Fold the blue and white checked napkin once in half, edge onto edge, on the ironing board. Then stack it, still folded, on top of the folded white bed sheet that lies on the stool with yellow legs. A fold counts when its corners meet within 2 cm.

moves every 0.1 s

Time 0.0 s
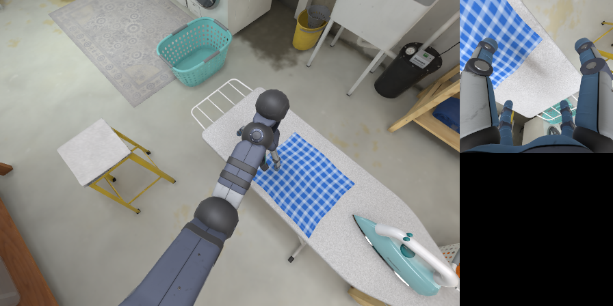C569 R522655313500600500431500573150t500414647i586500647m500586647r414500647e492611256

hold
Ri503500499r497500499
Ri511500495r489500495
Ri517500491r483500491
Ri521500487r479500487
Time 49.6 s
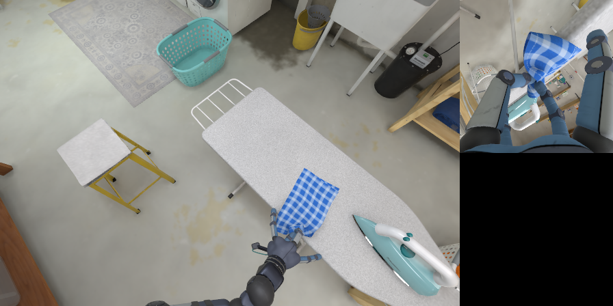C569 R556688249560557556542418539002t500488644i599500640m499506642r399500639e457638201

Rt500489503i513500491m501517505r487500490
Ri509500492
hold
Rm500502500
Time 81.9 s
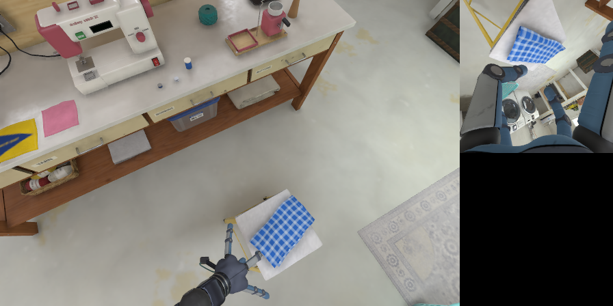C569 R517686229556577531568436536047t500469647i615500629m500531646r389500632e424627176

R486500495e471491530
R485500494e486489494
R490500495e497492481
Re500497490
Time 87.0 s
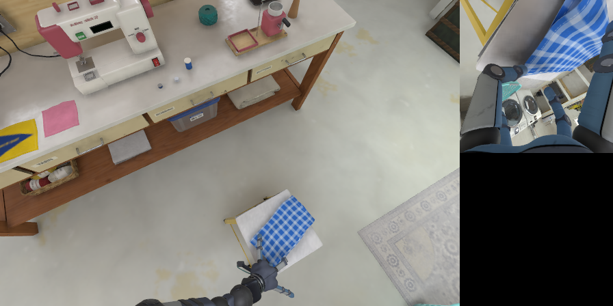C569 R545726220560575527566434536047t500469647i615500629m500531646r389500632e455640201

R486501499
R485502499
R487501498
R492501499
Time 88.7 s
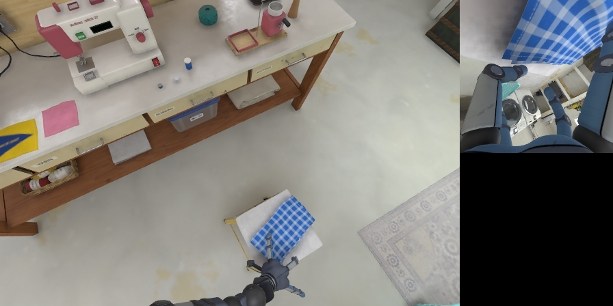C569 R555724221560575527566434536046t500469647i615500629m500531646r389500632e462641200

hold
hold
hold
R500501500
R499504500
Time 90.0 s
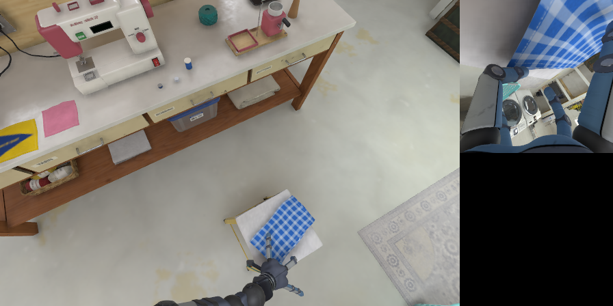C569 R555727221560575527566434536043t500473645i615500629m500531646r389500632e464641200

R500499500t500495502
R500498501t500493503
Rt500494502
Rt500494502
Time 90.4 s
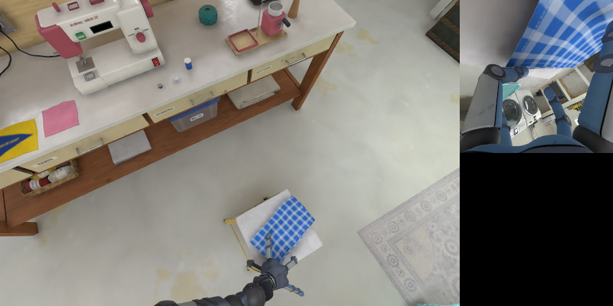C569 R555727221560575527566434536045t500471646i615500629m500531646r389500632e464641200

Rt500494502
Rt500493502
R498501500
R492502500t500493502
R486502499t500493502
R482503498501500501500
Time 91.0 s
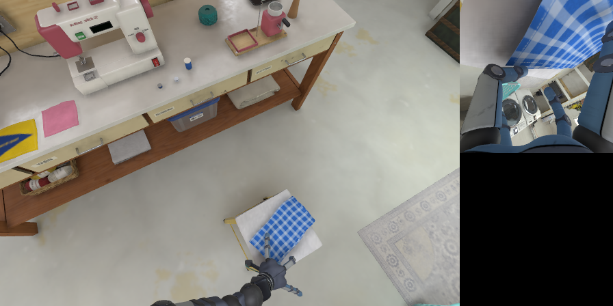C569 R553727221560575527566434536045t500470646i615500629m500531646r389500632e461641200

R483503498
R483502498t500492502
R482502498
R482503498t500491502
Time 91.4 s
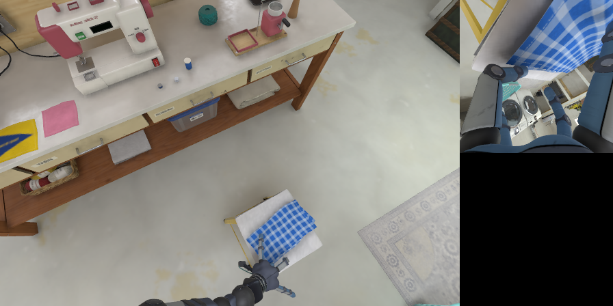C569 R547727220560575528566434536045t500470646i615500629m500531646r389500632e456641201

R482503498
R482502498
R485502498
R490503499t500491502
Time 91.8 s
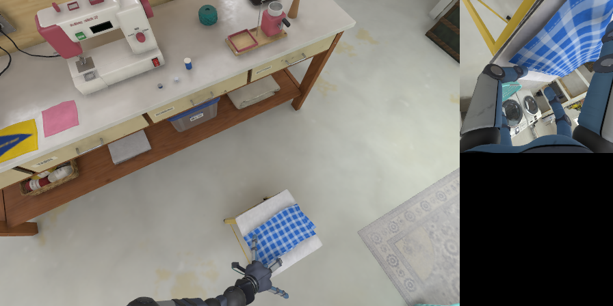C569 R541727219560575528566434536045t500470646i615500629m500531646r389500632e450640202

Rt500490503
R497502500
hold
Rt500490503
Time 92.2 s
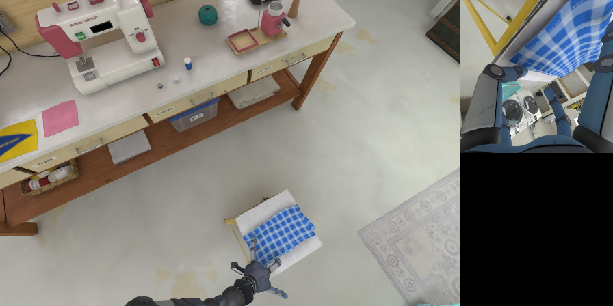C569 R540727219560575528566434536046t500470646i615500629m500531646r389500632e450640202

R497500500t500490503
R498490499t500489503
R503482501
R517482510t500499500
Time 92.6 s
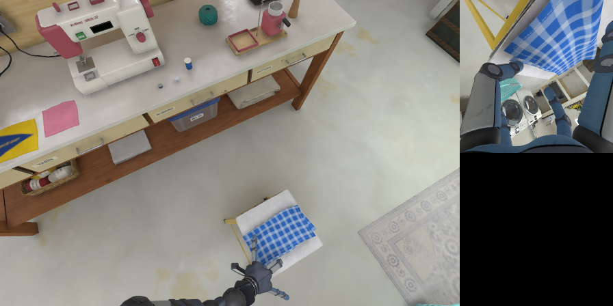C569 R541721220559576528567435536056t500459649i615500629m500531646r389500632e448639203

R529486520499500500500t500507498
R535490526t500509497
R536494528
R537497528t500503499
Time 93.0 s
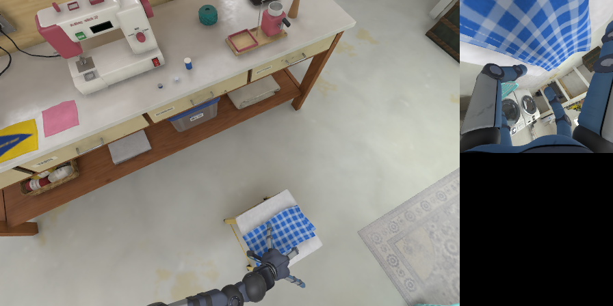C569 R557718231559576527566435536047t500468646i615500629m500531646r389500632e459641199

R537500528
R538502528500500501500
R536504527
R532506524500500501500
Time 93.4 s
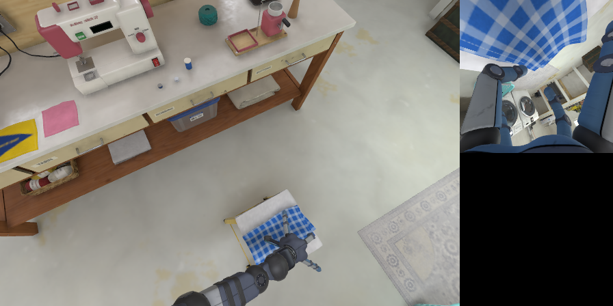C569 R573719243559576527567435536047t500469646i615500629m500531646r389500632e479640205

R525509518
R517512511
R508513505500500501500
R502507502
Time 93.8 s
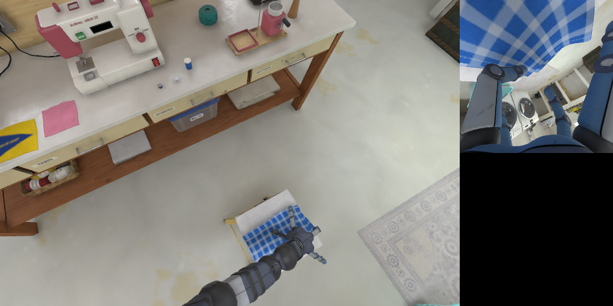C569 R580724248558577527568436536047t500469646i615500629m500531646r389500632e493635211

hold
hold
hold
R500501500
R500503500
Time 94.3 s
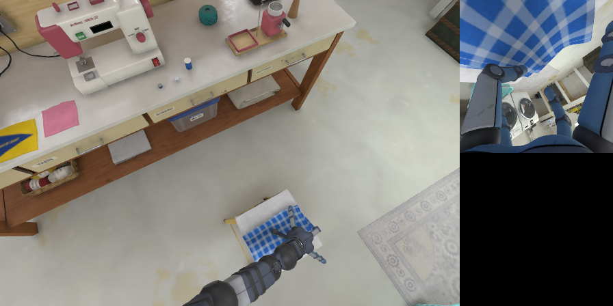C569 R579724248558577527568436536047t500469646i615500629m500531646r389500632e494635211

R501505500
R500505499
R500504500
R500504500
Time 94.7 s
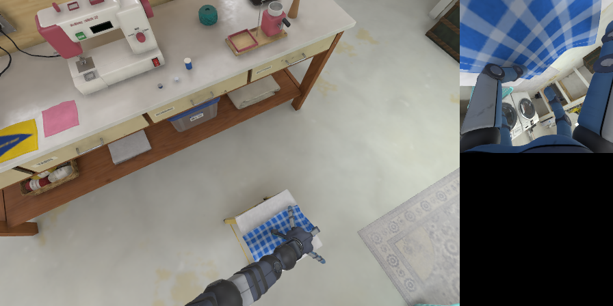C569 R580726248558577527568436536046t500469646i615500629m500531646r389500632e497634212

R500504500
R499504500
R500499500
Rt500495502
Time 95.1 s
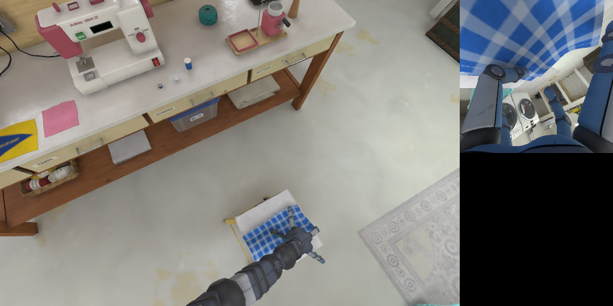C569 R580727248558577527568436536043t500472645i615500629m500531646r389500632e497633213

Rt500495502
R500500500
hold
Rt500496502
R500501501
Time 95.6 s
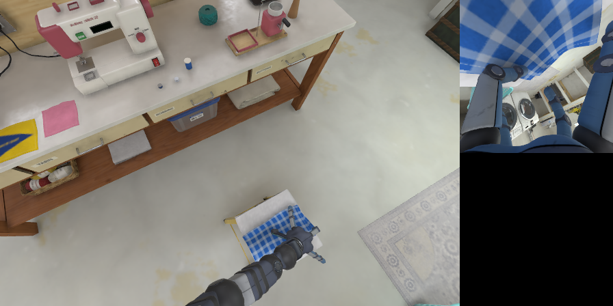C569 R580726248558577527568436536045t500470647i615500629m500531646r389500632e497634212

R500502504
R501502507t500495501
R502501509
R502500510
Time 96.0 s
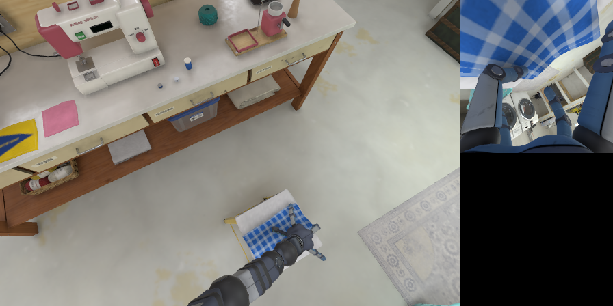C569 R581727251558577527568436536045t500470646i615500629m500531646r389500632e499632215

R501501509t500494502
R501501507
R500501505t500494502
hold
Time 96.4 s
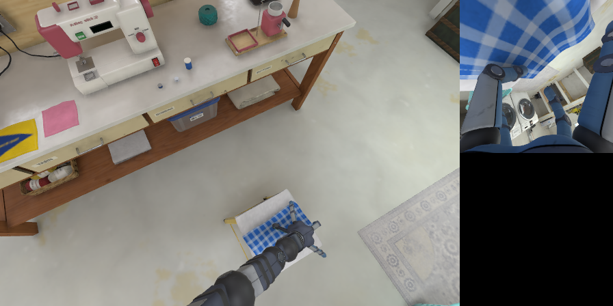C569 R581726253558577527568436536046t500469646i615500629m500531646r389500632e502630217

hold
Rt500494502
R499498501
R499488501
R496477500t500494501m500501500
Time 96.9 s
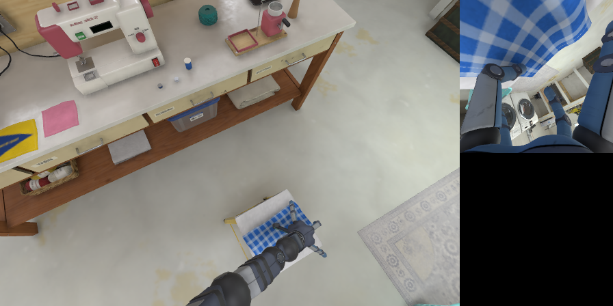C569 R581724253558577527568436536051t500465648i615500629m500531646r389500632e499632215

R490469496t500500499
R482466492m500503500
R472468488m500503500
R465470486500500499500t500500499m500503500
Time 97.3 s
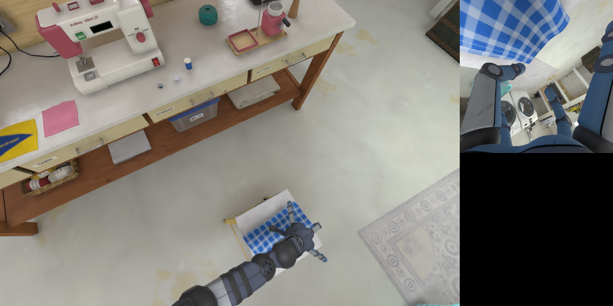C569 R573710250558577527568436536053t500464647i615500629m500534646r389500632e480639207

R462473485t500498499m500503500
R461475485t500498500m500503500
R460476485t500497500m500503500
R459478484m500503500
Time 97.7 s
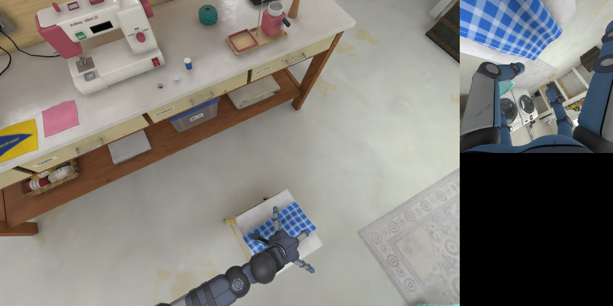C569 R556698243558577527568436536058t500462647i615500629m500537646r389500632e459641198

R458480484t500498500m500503500
R458481484501499500500t500498500m500503500
R457483485t500498500
R456486485501500501500t500497500m500502500
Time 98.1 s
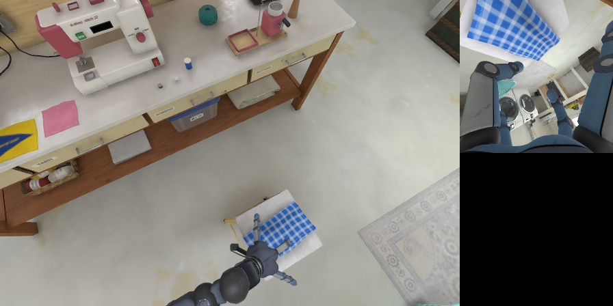C569 R540690237558577528567436536064t500460647i615500629m500540646r389500632e441637188

R455488484501500501500m500502500
R458491485502500500500t500498500m500502500
R465495488502499500500e493480452
R474497490501499501500e508484453
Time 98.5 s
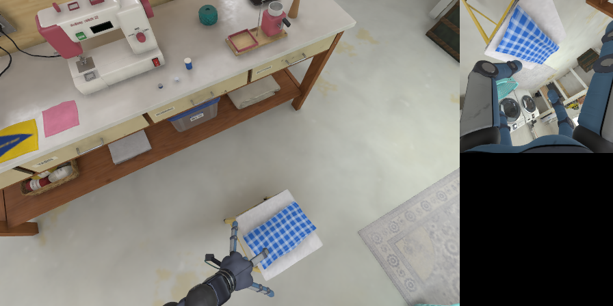C569 R519685230557577530568436535069t500457647i615500629m500542647r389500632e432628170

R486498493e509491471
R496500498501500500500
hold
R500500500
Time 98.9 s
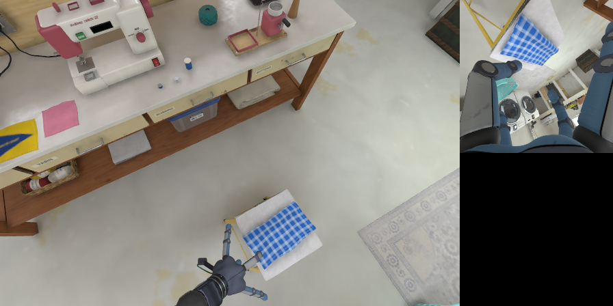C569 R515685228556577531568436535069t500457647i615500629m500542647r389500632e434626163

hold
hold
hold
hold
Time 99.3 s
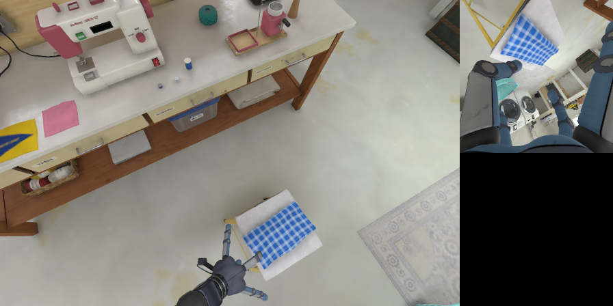C569 R515685228556577531568436535069t500457647i615500629m500542647r389500632e434626163

hold
hold
hold
hold
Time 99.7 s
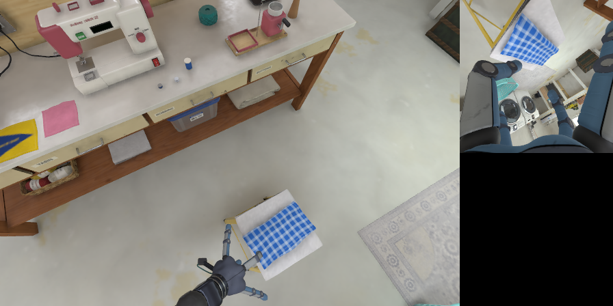C569 R515685228556577531568436535069t500457647i615500629m500542647r389500632e434626163

done
